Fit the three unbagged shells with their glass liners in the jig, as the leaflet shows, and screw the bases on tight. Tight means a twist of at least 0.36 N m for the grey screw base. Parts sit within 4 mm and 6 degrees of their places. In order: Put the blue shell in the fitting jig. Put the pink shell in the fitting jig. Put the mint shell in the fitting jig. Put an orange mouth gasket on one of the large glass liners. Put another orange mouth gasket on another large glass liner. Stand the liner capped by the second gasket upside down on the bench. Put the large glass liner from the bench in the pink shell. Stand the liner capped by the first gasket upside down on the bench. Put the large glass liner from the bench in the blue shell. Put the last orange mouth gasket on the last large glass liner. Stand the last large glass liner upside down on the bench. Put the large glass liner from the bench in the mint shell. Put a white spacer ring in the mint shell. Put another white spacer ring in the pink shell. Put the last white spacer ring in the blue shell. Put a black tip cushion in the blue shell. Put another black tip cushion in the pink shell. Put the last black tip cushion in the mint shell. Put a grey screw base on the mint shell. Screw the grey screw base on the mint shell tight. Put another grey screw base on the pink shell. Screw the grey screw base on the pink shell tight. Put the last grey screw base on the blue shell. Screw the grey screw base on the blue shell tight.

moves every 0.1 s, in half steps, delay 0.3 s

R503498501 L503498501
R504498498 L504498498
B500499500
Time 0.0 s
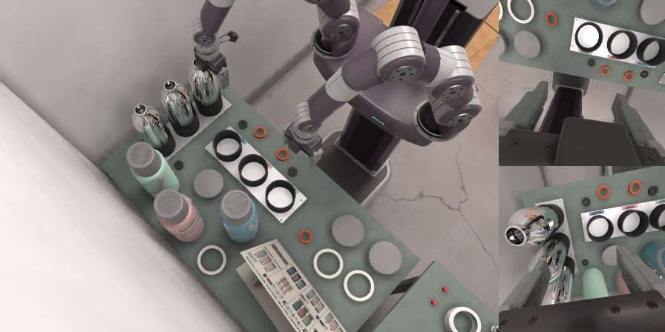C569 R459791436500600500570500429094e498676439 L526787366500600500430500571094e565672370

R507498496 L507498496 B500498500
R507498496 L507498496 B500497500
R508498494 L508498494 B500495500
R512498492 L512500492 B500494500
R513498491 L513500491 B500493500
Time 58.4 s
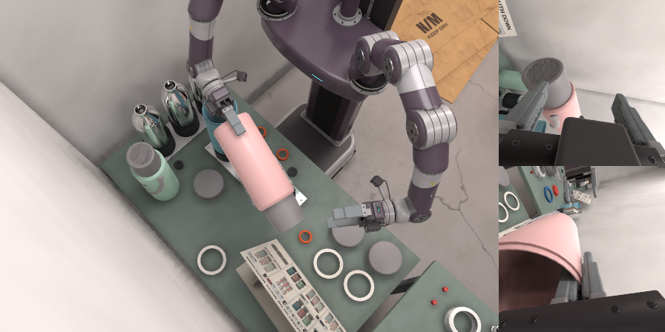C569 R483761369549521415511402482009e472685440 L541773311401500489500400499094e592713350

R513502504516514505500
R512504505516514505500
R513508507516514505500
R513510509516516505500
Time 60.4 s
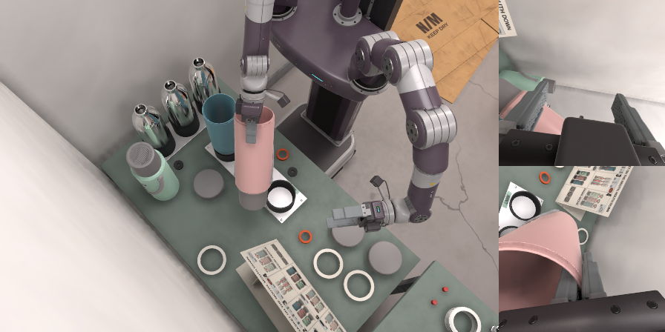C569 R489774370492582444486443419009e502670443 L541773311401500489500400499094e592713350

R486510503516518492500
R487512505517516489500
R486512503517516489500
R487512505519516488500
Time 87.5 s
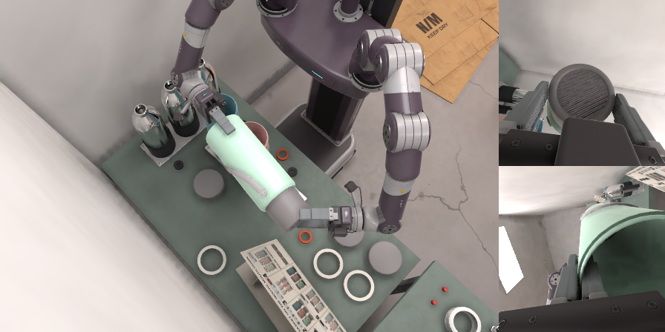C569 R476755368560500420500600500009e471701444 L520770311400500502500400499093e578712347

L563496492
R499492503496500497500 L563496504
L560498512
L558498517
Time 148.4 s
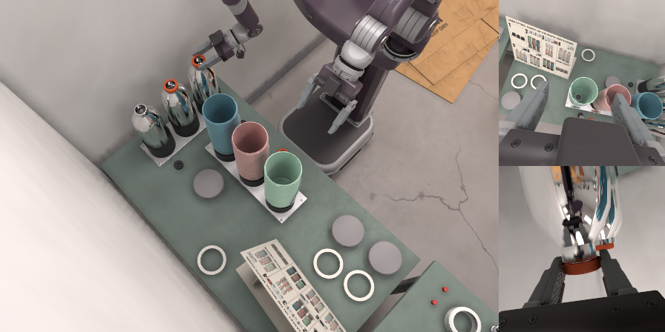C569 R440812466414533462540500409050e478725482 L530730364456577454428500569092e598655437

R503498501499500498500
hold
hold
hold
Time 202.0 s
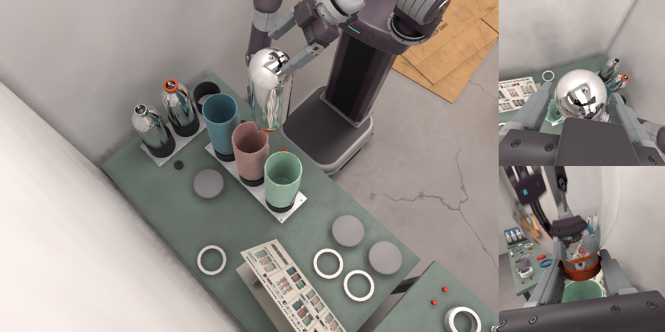C569 R503768378514502401401500486050e510705462 L507687382431570482475500597082e598635438

R498498505500504500500 L506498504
R496498509501508497500 L512498505500504500500
R495498512501512497500 L515498508500508500500
R494498514501514497500 L514498511500508500500
R492498515501516497500 L514500511500508500500
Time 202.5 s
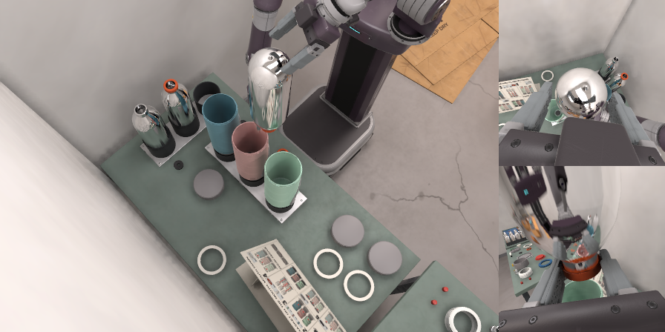C569 R502768378512502401401500488050e510705462 L507687383431571483476500597082e598635438

R490500516500516496500 L514500511500508500500
R490500516500514496500 L514500511500508500500
R492502515501514497500 L512502510500510500500
R493502517501516497500 L510502511500510500500
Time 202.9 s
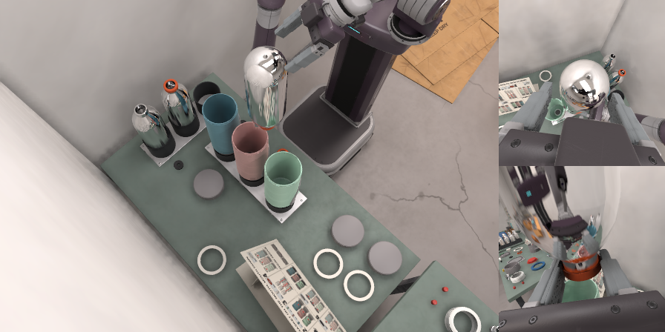C569 R501768381502503400400503498050e512703463 L510687384430571487482500598082e600635439

R493500517501516497500 L510502511500508500500
R493500517498514496500e514502511 L511502512500508500500
R493500517498514496500 L510502511499508498500e500500500
R492500520498516496500e518504513 L507502510499508498500
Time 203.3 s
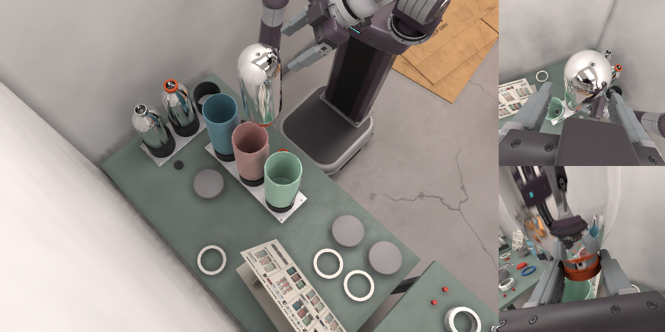C569 R498769384491504400401506509050e514703463 L512688385429570492489500599082e601635439

R492500520498516496500 L505504509500508500500e496494497
R496504518498516496500e519506511 L505506511502508499500
R495500516498516496500 L504504512499508498500
R497504520498514496500 L504508512499508498500
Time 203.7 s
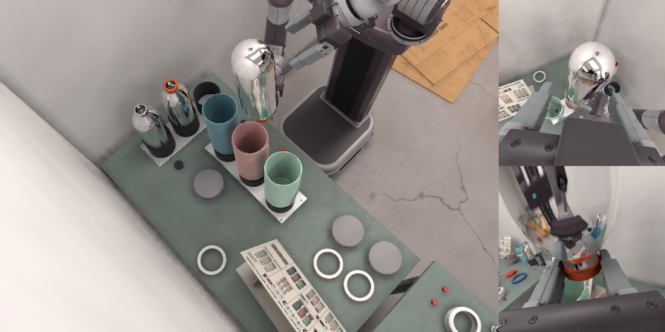C569 R496770387480504402403509520050e517703465 L514688387430571496495500600082e601635440

R495500521498514496500 L504508512500508500500
R495502521498516496500 L502510513500508500500
R494502519499516498500e510500488 L503510514499508498500
R495504521499514498500 L503512514499508498500
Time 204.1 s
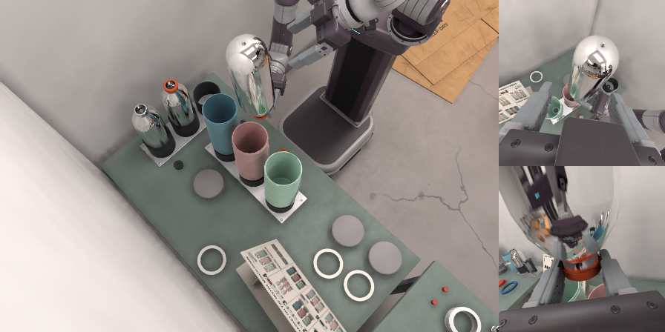C569 R495771391469504405406513531050e521704467 L515690389430571500501500600082e601635439

R495504521500514500500 L500514513500508500500
R493504522498514501500e509504487 L499516516502508499500
R493504522498514501500 L499516516499508498500
R493506522501514502500e508504480 L500516513499508498500
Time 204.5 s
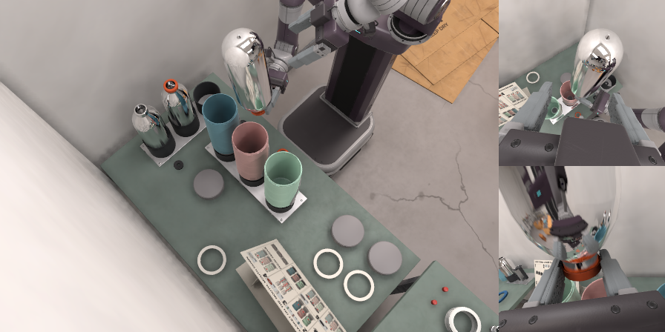C569 R494773395459505409410515541050e523704465 L515693391431572504507500600082e600634438

R495506521502516504500e508504476 L498518514499508498500
R495506521502516504500e509506473 L499520516499506498500
R493508522502516504500 L499520516502506499500
R494506523503514505500e510508479 L497518517500508500500
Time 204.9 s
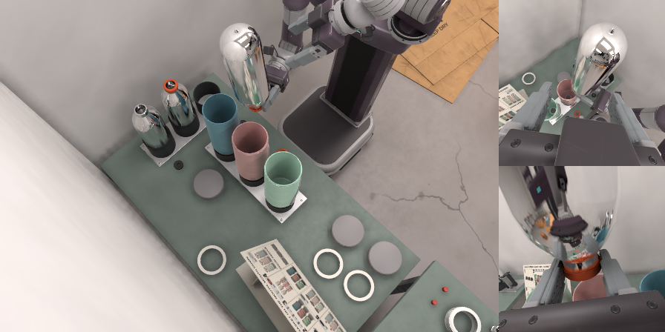C569 R492774399449505414415516551050e525704462 L514697394432573508513500599082e599634437

R492508524503514505500 L496522518499508498500
R490508525503516505500e510510479 L493524517499508498500
R490508525503516505500 L493524517499508498500
R492510524505516504500e510510484 L496524518501508497500
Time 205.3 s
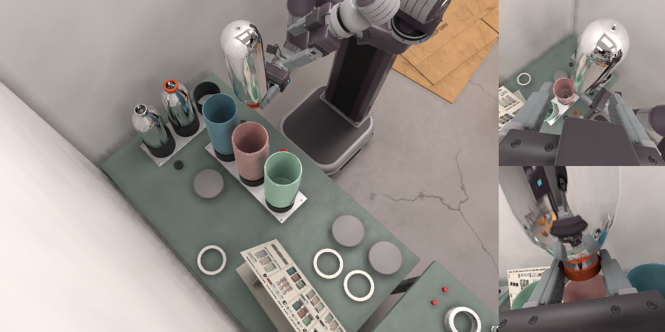C569 R490776404440504420421513560050e527706458 L513701396433573512518500598082e597634436

R491510527505516504500 L494526519501508497500
R494508528505514504500 L492528520499508498500
R492508529505514504500e507512487 L490526521499506498500
R490510528505514504500 L490526521499508498500
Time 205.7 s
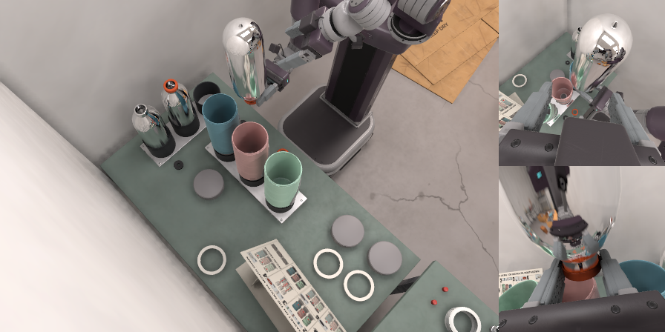C569 R488779408431505428428509569050e529708454 L512707400435574516524500597082e595635434

R490510528505514504500 L489528519499508498500
R490508528505514504500e504514487 L488530520499508498500
R490508530505514504500 L489528522499506498500
R490508530505514504500 L489526519499506498500
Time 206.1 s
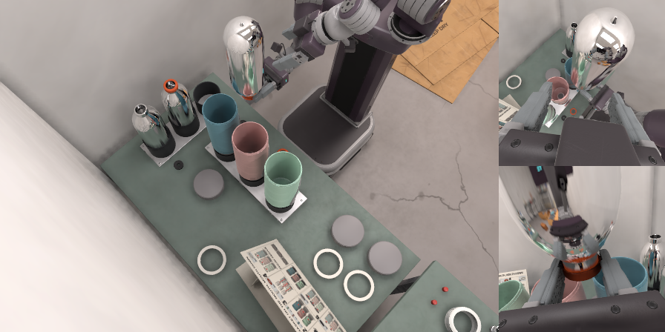C569 R486782414423505436436504577050e531711452 L510713403437576519529500596082e592636432

R493504522502510504500 L492520515
R496502513501506502500e502506490 L497512511500504500500
R499498507 L499504507
hold
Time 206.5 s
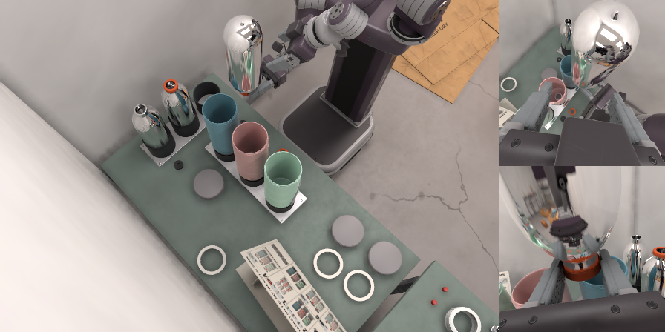C569 R484784420417505444444499583050e532713450 L507720407440577522534500594082e587638430

hold
hold
hold
B498501500
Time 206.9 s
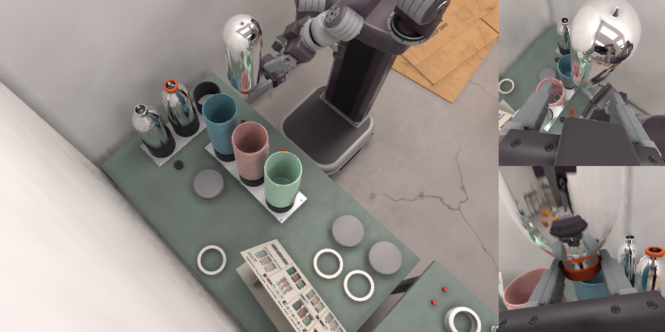C569 R483785421416505446446498584050e532714449 L506722408440577523536500593082e586638429

B496501500
L504498503 B494502500
B493502500
B491503500
B489503500
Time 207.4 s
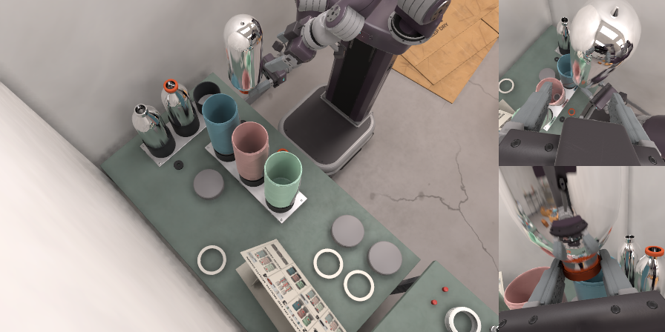C569 R484785422416505446446498584050e533714449 L507722408440577523536500593082e587638430

B488504500
B487504500
B486505500
B485505501
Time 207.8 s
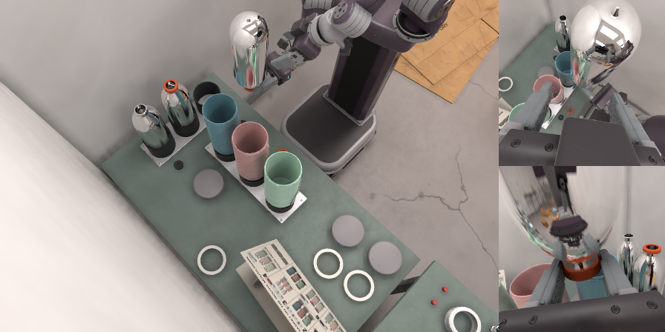C569 R488785424416505446446498584050e537714451 L511722410440577523536500593082e590638431

B485505501
B485505500
B485505500
B485504500
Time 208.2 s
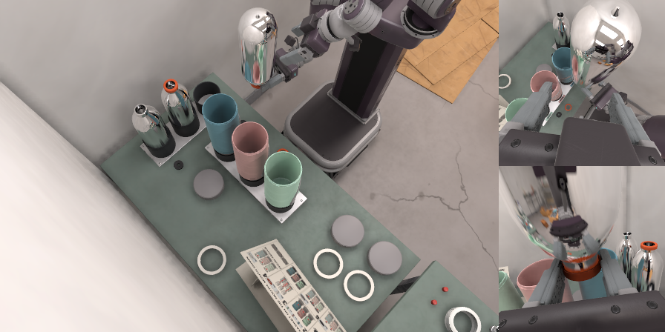C569 R494785426416505446446498584050e542714454 L517722413440577523536500593082e596638434

B485504500
B486505500
B488504500
B489503500
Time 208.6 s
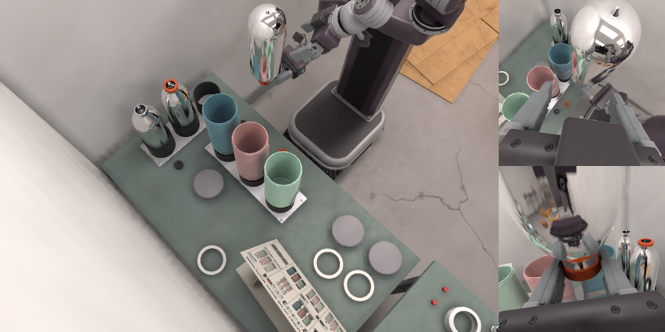C569 R500785429416505446446498584050e548714457 L523722416440577523536500593082e602638437

B490503500
B492503500
B494502500
B496501500
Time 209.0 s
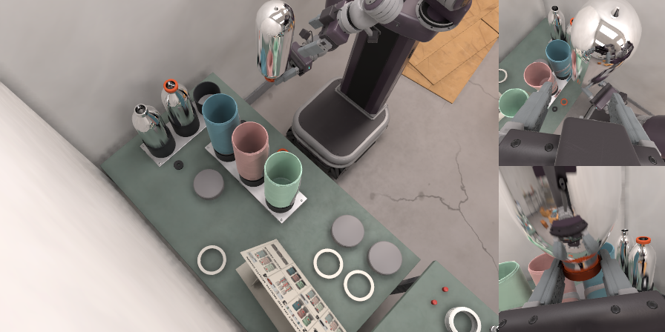C569 R505785432416505446446498584050e553714459 L528722419440577523536500593082e607638440

hold
hold
R499498503
hold
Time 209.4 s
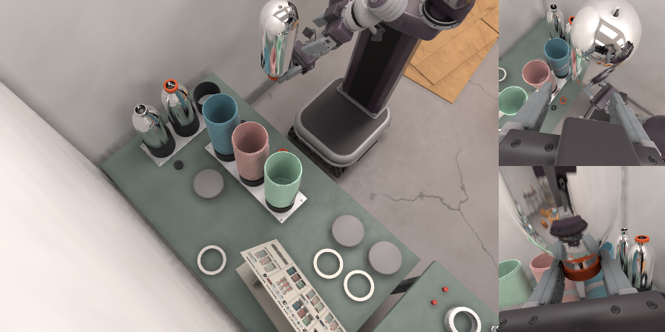C569 R507785433416505446446498584050e556714461 L530722420440577523536500593082e610638441

hold
hold
hold
hold
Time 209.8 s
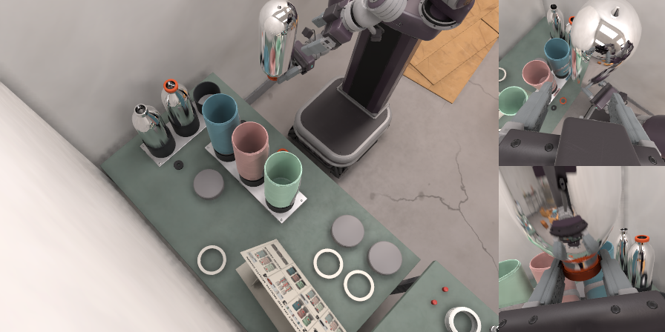C569 R507785433416505446446498584050e556714461 L529722420440577523536500593082e610638441

hold
R501498502 L501500502
R501504502e500506500 L501504502e499506498
R501510502e500512500 L502512504e500514500
R502516504e500518500 L502518504e500522500
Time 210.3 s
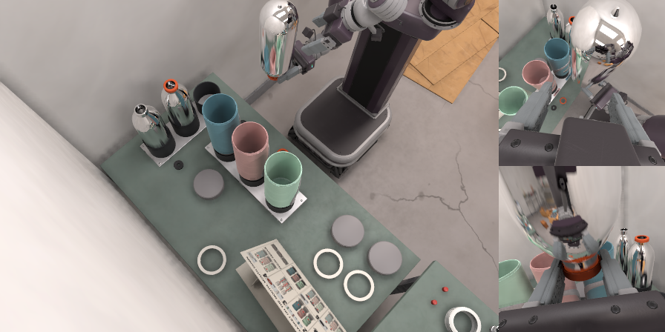C569 R507785433416505446446498584050e556714461 L530722420440577523536500593082e610638441

R502524504e500526500 L502524504e500528500
R501530502e500532500 L501532502e500534500
R501536502e498538501 L501538502e499540498
R501542502e500544500 L501544502e497542499
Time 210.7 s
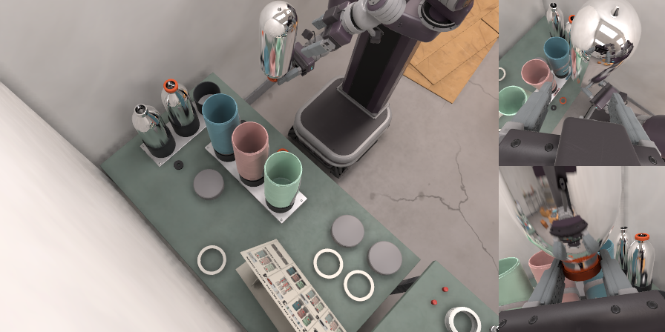C569 R507788433416505446446498584050e556717461 L530725420440577523536500593082e610641441

R501548502e499550498 L502548504e495544496
R501548502e499550498 L502548504e495544496
R502542504e500544500 L502544504e497542499
R501534502e500536500 L502538504e500540500
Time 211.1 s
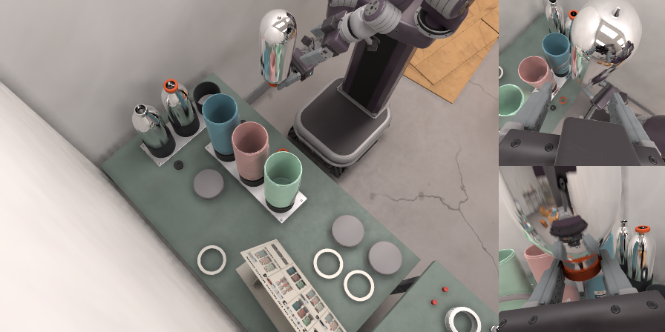C569 R507796433416505446446498584050e556725461 L530733420440577523536500593082e609649441

R501536502e500538500 L502538504e500542500
R501538502e500540500 L502538504e500542500
R501538502e500540500 L501540502e500542500
R501540502e500542500 L501540502e499544498
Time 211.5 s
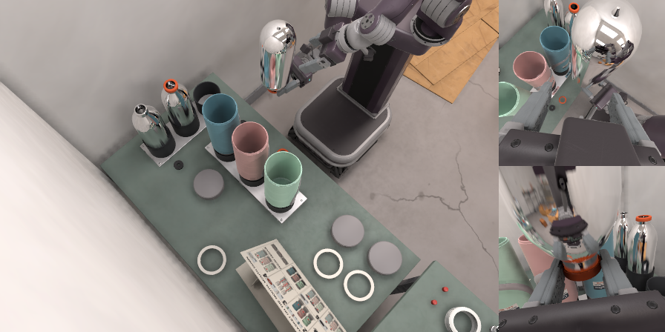C569 R507806433416505446446498584050e556735460 L530743420440577523536500593082e609658440

R501540502e500542500 L501542502e499544498
R502538504e500540500 L502540504e500542500
R502540504e500542500 L502542504e499542498
R501538502e500540500 L502540504e500542500
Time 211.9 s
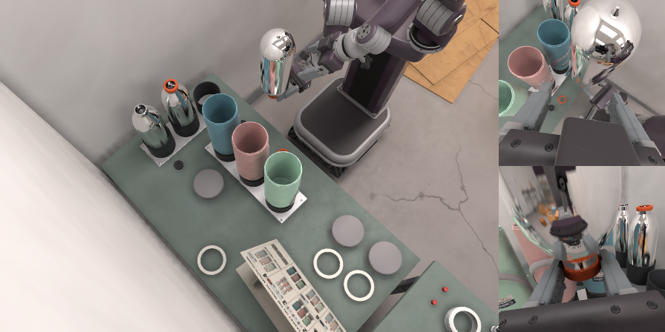C569 R507816433416505446446498584050e556744460 L530752420440577523536500593082e609667440

R501536502e500538500 L501538502e500542500
R501540502e500540500 L501540502e499542498
R501540502e500542500 L501540502e499542498
R501538502e500540500 L501538502e500542500
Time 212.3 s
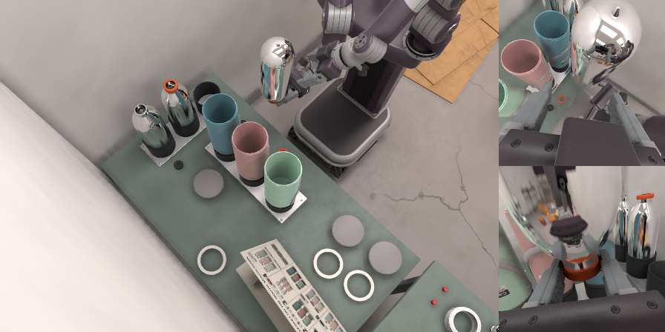C569 R507825433416505446446498584050e556754460 L530762420440577523536500593082e609677440

R501538502e500540500 L502540504e500542500
R501538502e500540500 L502540504e500542500
R501536502e500538500 L501538502e500542500
R501540502e500542500 L501540502e499542498
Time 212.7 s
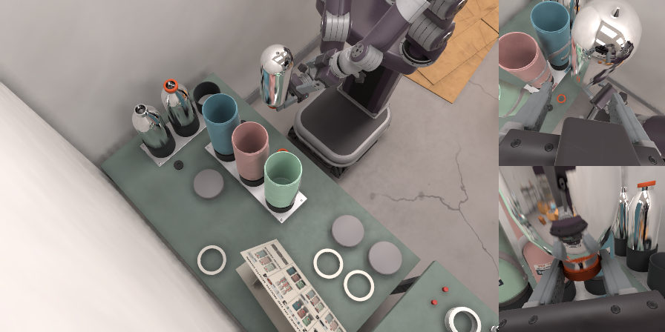C569 R507834433416505446446498584050e556763461 L530771420440577523536500593082e609686440

R501538502e500540500 L501540502e499542498
R501538502e500540500 L502540504e500542500
R501538502e500538500 L502538504e500542500
R501538502e500540500 L501538502e500540500
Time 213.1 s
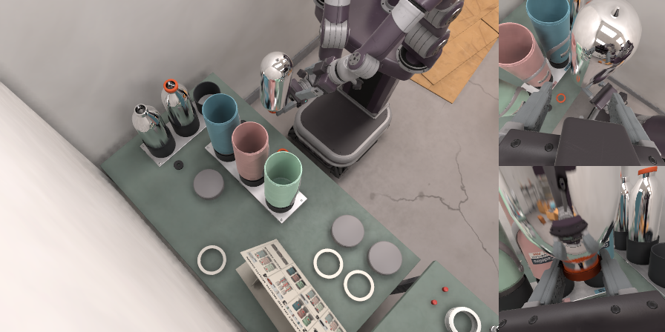C569 R507843433416505446446498584050e556772461 L530780420440577523536500593082e609695440

R501538502e500540500 L501540502e499542498
R501538502e500540500 L501540502e499542498
R501536502e500538500 L501538502e500542500
R501538502e500540500 L501540502e500542500
